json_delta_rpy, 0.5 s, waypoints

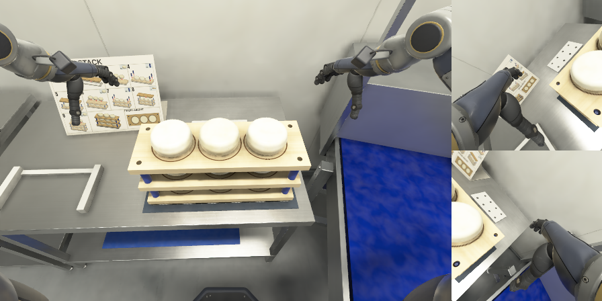R 561 -280 349, 0 0 -100, 95 32 0, 96, tips 15 -25 116, 21 119 116, 4 119 117, -13 120 114, -28 113 96. L 542 320 349, 0 0 -100, -96 27 0, 96, tips 16 30 112, 21 -123 112, 4 -124 113, -12 -125 110, -29 -120 90. Base. Head 0 52. Camera 110 0 705, 62 0 -78, 0 -100 0

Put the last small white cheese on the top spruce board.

{"done": true}
